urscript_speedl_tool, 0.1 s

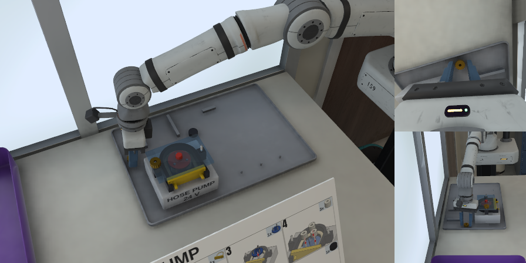R -172 772 598, -13 99 -3, -22 0 98, 32. Camera 794, -1 75 66, 100 1 0

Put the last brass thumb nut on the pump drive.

speedl(in_tool([0.000, 0.000, 0.000, 0.00, 0.00, 0.00]), a=5)
rq_move(215)
